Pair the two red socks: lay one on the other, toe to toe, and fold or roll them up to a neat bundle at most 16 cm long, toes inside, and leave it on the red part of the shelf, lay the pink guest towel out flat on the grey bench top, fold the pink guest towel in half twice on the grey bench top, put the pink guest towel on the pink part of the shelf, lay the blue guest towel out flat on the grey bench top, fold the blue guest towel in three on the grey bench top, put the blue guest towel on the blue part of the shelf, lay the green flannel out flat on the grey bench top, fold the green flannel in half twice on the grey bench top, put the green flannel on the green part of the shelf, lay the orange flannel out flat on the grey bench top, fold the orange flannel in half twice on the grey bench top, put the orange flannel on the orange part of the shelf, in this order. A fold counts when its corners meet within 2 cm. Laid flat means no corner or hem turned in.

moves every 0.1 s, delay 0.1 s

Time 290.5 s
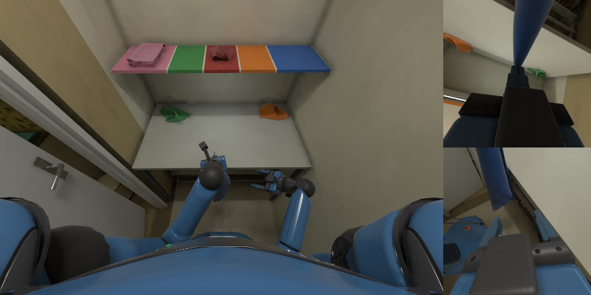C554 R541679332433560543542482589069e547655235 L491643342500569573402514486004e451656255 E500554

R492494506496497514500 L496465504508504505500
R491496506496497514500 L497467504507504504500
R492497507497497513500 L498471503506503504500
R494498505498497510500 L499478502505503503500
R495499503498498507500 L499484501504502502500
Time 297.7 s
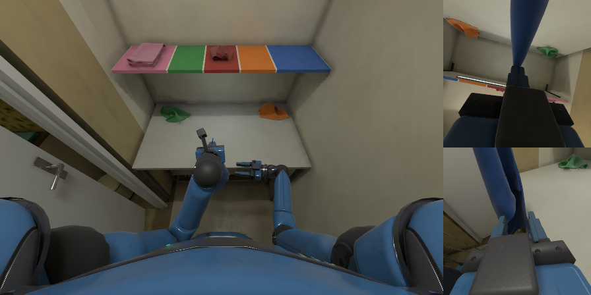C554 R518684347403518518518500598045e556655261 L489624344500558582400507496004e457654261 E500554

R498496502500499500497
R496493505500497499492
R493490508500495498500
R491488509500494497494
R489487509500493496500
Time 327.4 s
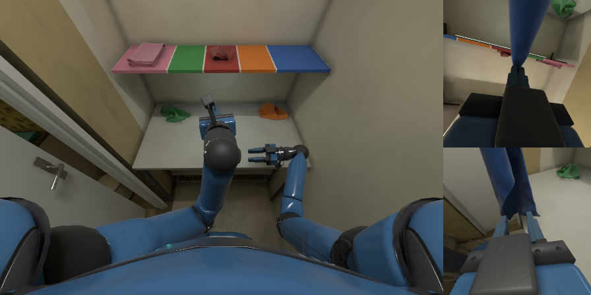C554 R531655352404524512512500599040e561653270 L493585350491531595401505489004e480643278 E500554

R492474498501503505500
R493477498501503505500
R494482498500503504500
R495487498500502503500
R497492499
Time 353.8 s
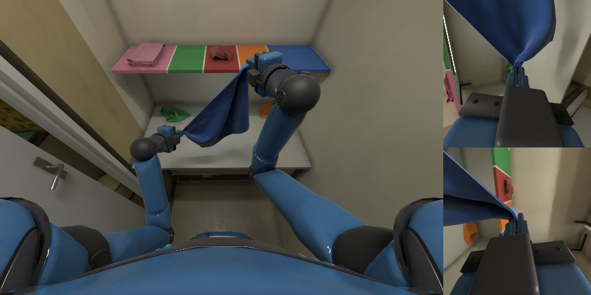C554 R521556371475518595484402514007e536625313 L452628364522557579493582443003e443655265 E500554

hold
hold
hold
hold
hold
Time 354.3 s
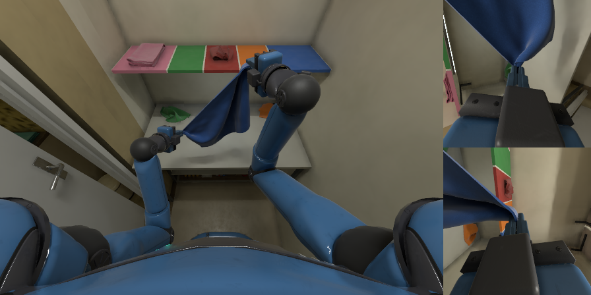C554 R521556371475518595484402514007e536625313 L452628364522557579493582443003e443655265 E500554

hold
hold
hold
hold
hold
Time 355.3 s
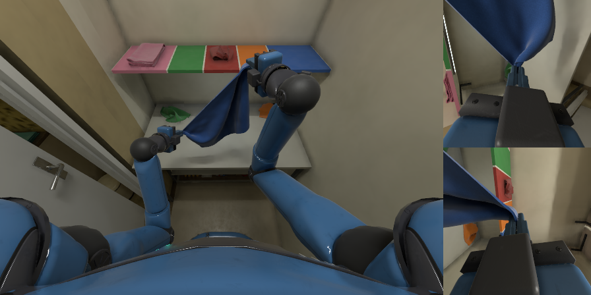C554 R521556371475518595484402514007e536625313 L452628364522557579493582443003e443655265 E500554

hold
hold
hold
hold
hold
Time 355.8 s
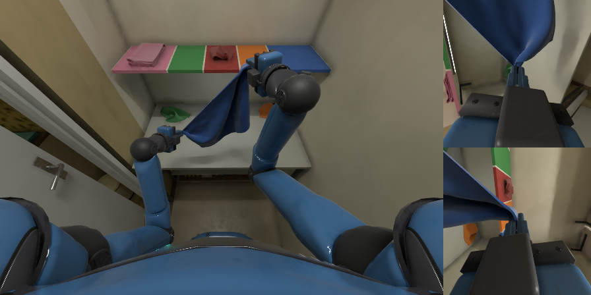C554 R521556371475518595484402514007e536625313 L452628364522557579493582443003e443655265 E500554

hold
hold
hold
hold
hold
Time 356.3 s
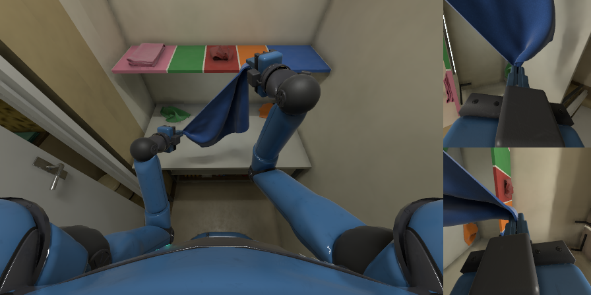C554 R521556371475518595484402514007e536625313 L452628364522557579493582443003e443655265 E500554

hold
hold
hold
hold
hold
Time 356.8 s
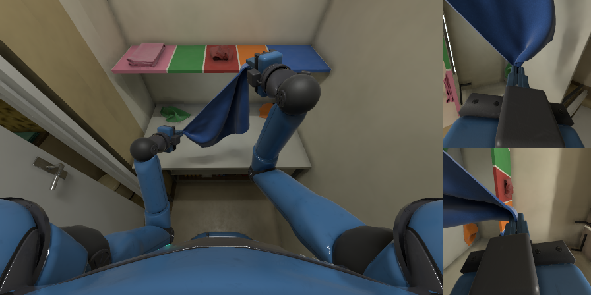C554 R521556371475518595484402514007e536625313 L452628364522557579493582443003e443655265 E500554

hold
hold
hold
R501500499
R505505499499500500500 L499499499
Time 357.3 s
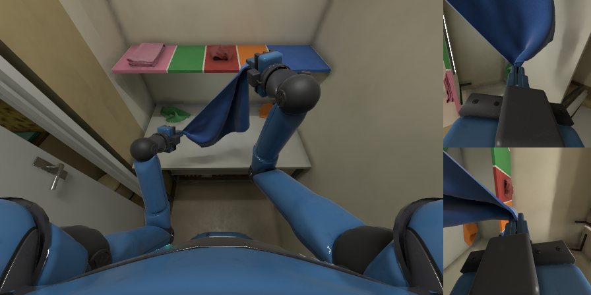C554 R521556371475518595484402514007e536626313 L452628364522557579493582443003e443655265 E500554

R511511499498500501500 L499498499
R518517499496501501500 L499497499
R522523499494501501500 L499496498500501501500
R524526498493501501500 L499496498
R525528496493502502500 L498497498
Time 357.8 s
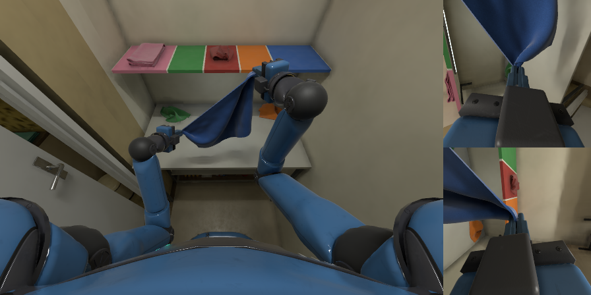C554 R529565370476524594485403521006e545631309 L452627363522557579492582443003e443654266 E500554

R523529496493502502500 L498497497500500501500
R521530496492501501500 L498497497
R519530496492501501500 L498498497
R517531495493502501500 L498498497500501500500
R514532495493502501500 L498499497500501501500
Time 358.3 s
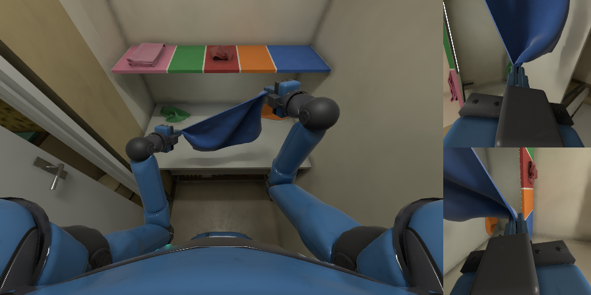C554 R541581368478536591489407535006e554640299 L451626362522557579491582443003e442654266 E500554

R512532494493501500500 L498500497
R510534493493502500500 L498500497499500501500
R510535491494502499500 L497500496499501502500
R509536490494502498500 L497500496
R508537490493502499500 L498501496499500501500
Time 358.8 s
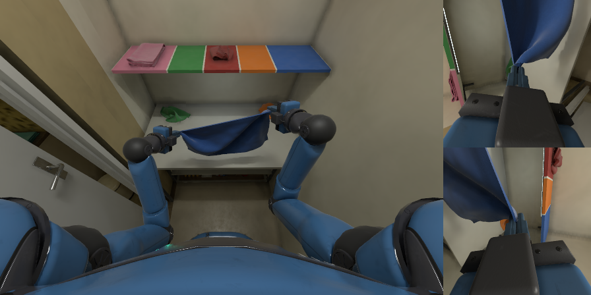C554 R547600364481547586490412546006e555648284 L449626360522559578487581443003e442654266 E500554

R506537490493502499500 L498501496498500501500
R506537489494502498500 L498501495498501502500
R505536488494502498500 L498501494
R505535487493502499490 L498503493499501501500
R503534485494501499500 L499506491498501501500
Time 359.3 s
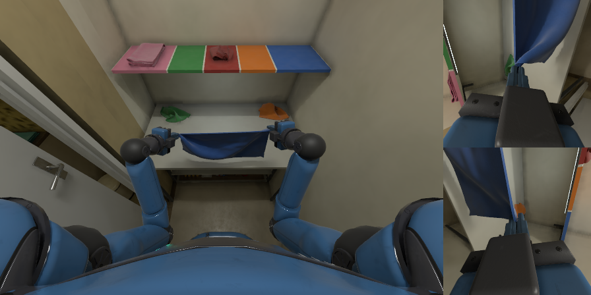C554 R550621358485558580490419557006e554654266 L448626358521561577485579441003e442655265 E500554

R501533484495501499500 L500510489497500502500
R499531483495501499500 L500519486496500502500
R499527484495500499500 L500528485496500501500
R499522487 L500527487497500501500
R499516490498500500500 L500520489498500501500
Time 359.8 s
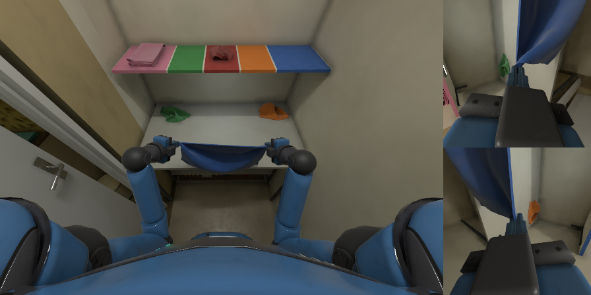C554 R550638350487565575489424565003e552656249 L448636351520566573482575437003e444656253 E500554

R500509495498500500500 L500511494
L500504498499500500500
hold
hold
hold
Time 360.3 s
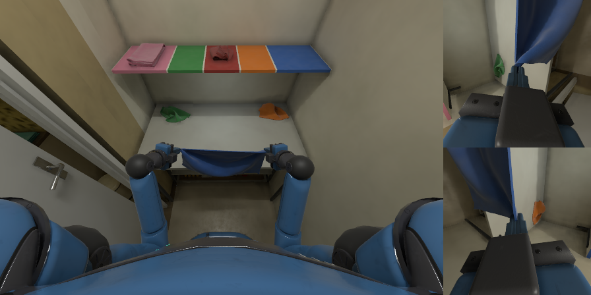C554 R550641348487567573489426566003e552656247 L448641349520567572482574436003e444656249 E500554

L500499500
hold
hold
hold
hold
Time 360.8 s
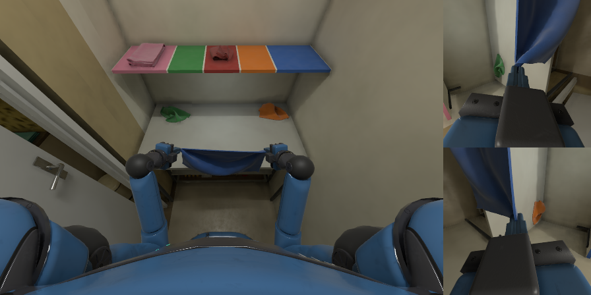C554 R550641348487567573489426566003e552656247 L448640349520567572482574436003e444656249 E500554

hold
hold
hold
hold
hold
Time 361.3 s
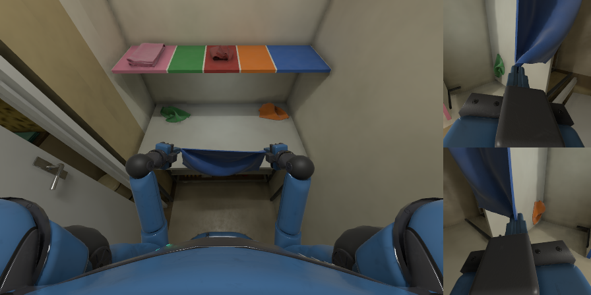C554 R550641348487567573489426566003e552656247 L448640349520567572482574436003e444656249 E500554

hold
hold
hold
hold
hold
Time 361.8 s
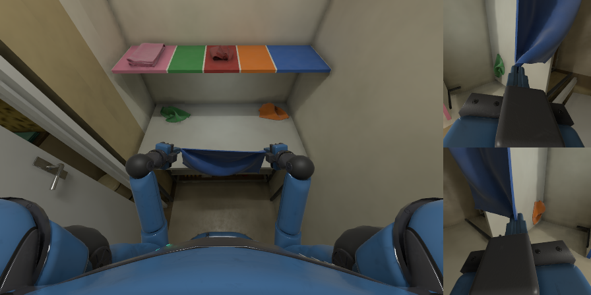C554 R550641348487567573489426566003e552656247 L448640349520567572482574436003e444656249 E500554

hold
hold
hold
hold
hold
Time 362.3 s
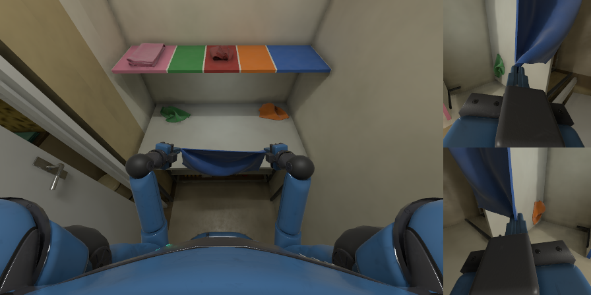C554 R550641348487567573489426566003e552656247 L448640349520567572482574436003e444656249 E500554

hold
hold
hold
hold
hold
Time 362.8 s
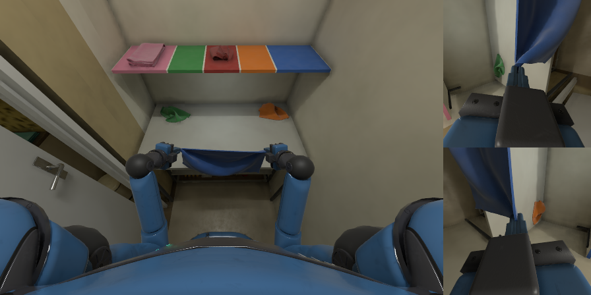C554 R550641348487567573489426566003e552656247 L448640349520567572482574436003e444656249 E500554

hold
hold
hold
R500503494499500499500 L500504494499499500500
R499507489498500499500 L501508489
R499512486498500500500 L501512485498500501500
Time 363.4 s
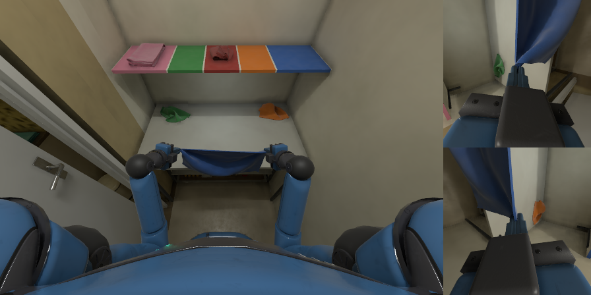C554 R550642347488568573488426567003e552656244 L449642347519567571482574435003e444656246 E500554

R499517485498500500500 L501517485497500501500
R499523489498500500500 L500524488497500501500
R500527495497500499500 L499529493
R500530498 L500531496498500500500
R500531498498500500500 L501530498498500500500
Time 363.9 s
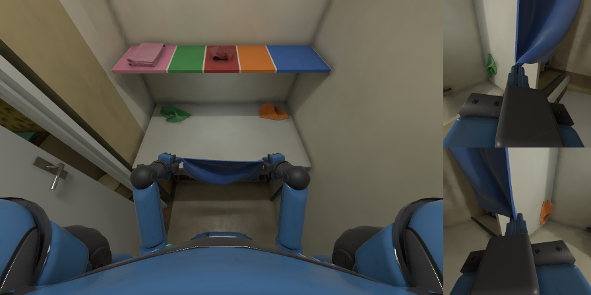C554 R550654342488571570488429570003e551655233 L449654342519570569481571432003e446655234 E500554

R500527501 L501525502498500501500
R500521507499500500500 L500520508
R500517517 L500517519
R501514527 L501515528
R500511532 L502511533
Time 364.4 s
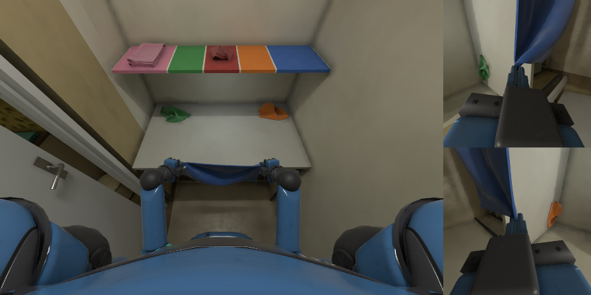C554 R550667347488572568488430571003e551655235 L449666348518572567481570431003e445656237 E500554

R499509532 L501509533
R499507530499500499500 L500506531499500500500
R500505528 L499505529
R500505528499500500500 L499505528499500501500
R500506529499500500500 L499506527499500501500
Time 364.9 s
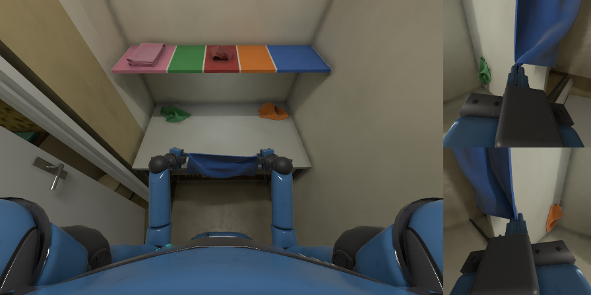C554 R549671364489573568487431572003e552656251 L450671365519573566481569430003e444656253 E500554

R501504528499500500500 L498505527498500500500
R501502525499500500500 L498503525
R501500520499500500500 L499501520
R500499514 L499500514
R500499507 L499499507
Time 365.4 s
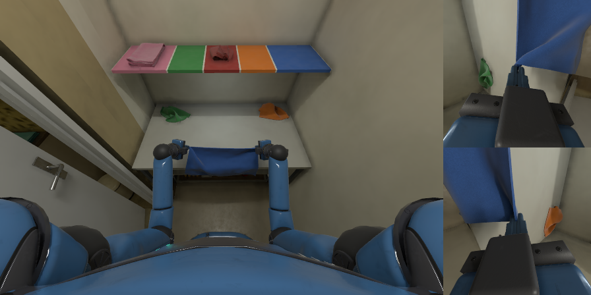C554 R550673377488574566487433573003e553655263 L449673378518574565480567429003e443655264 E500554

hold
L500500499499499501500
hold
L500500500500500500500
L500500500
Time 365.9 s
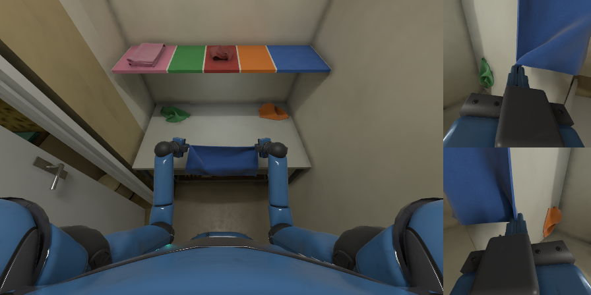C554 R550673378488574566487433573003e553655264 L449673379517574565480567428003e443654265 E500554

hold
hold
hold
hold
B503500500
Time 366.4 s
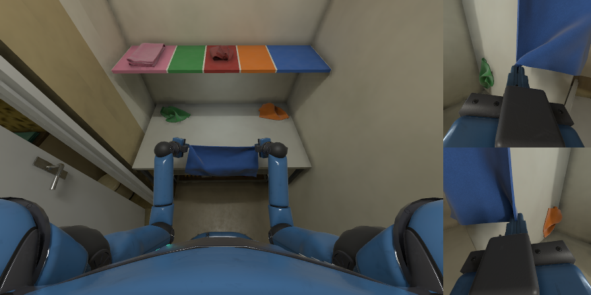C554 R550673378488574566487433573003e553655264 L449673379518574565480567429003e443655265 E500554

B508500500
B514500500
R500501502499500500500 L500501502 B519500500
B523500500
B527500500
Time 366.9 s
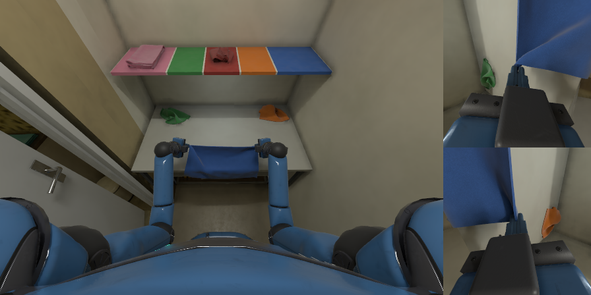C554 R550673378488574566487433573003e553655266 L449673379518574565480567429003e443655267 E500554

B531500500
B534500500
B535500500
B536500500
B537500500
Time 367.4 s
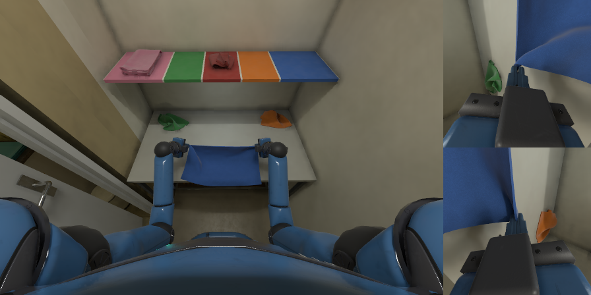C554 R550673378488574566487433573003e553655266 L449673379518574565480567429003e443655267 E500554

B537500500
B535500500
B533500500
B530500500
B526500500
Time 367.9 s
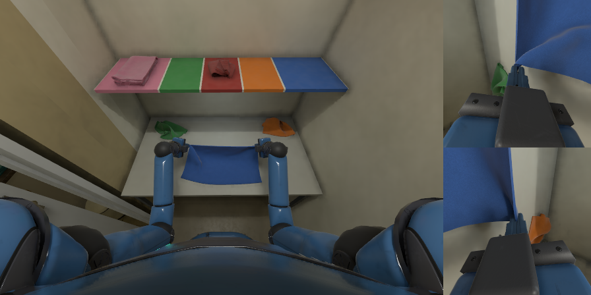C554 R550673378488574566487433573003e553655265 L449673379518574565480567428003e443654266 E500554

B522500500
B518500500
B513500500
B508500500
hold
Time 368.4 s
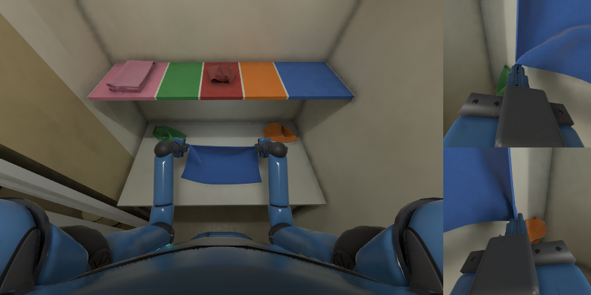C554 R550673378488574566487433573003e553655263 L449673379518574565480567428003e443654265 E500554

hold
hold
hold
hold
hold
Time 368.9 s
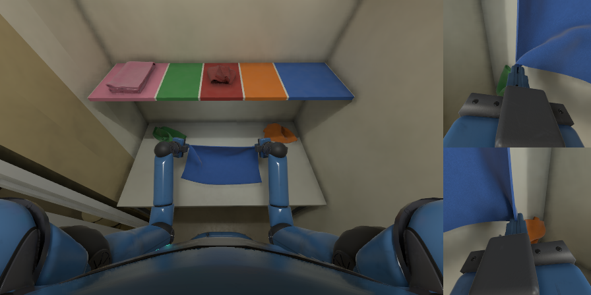C554 R550673378488574566487433573003e553655264 L449673379518574565480567429003e443655265 E500554

R500502501497500499500 L500502501498501501500
R499504502495501499500 L500503502495501503500
R499507504493501499500 L500506503493502504500
R500509505491501498500 L500508504491502505500
R501511506489501497500 L500510505489503506500
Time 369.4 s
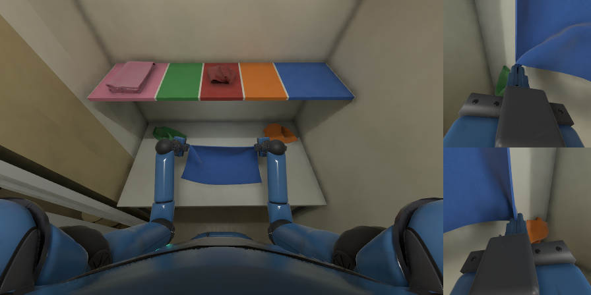C554 R550675380490580560487439578003e553653270 L449675380516580558476560424003e443653271 E500554

R501512507488502497500 L500510505489503507500
R500512507487502498500 L500510505489503506500
R500512506487501498500 L499510505489503506500
R500512506488501498500 L499510504489504506500
R500513506489502498500 L500510504489505506500
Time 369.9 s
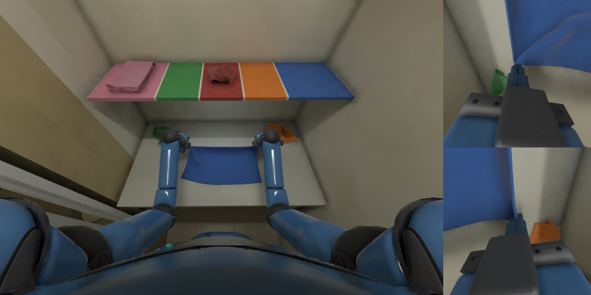C554 R550682383495591540487459590003e552648284 L449681383509591540465540415003e444649283 E500554

R500513507489502498500 L500510504489506506500
R500514507489502499500 L500510503489506505500
R500513506489503499500 L500510503490505505500
R500512505490503499500 L500509503491505504500
R500509505492502499500 L500507502492504503500
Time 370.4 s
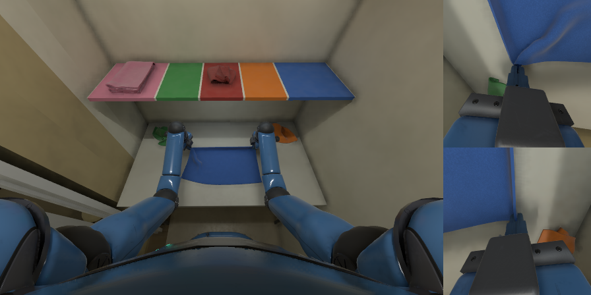C554 R550690387499598521491479597003e551641296 L449687385502598521453519414003e446643295 E500554

R500507504495501500500 L501504501495503502500
R500503502497500500500 L501502501498502501500
L500501500499501501500
L500499499
hold
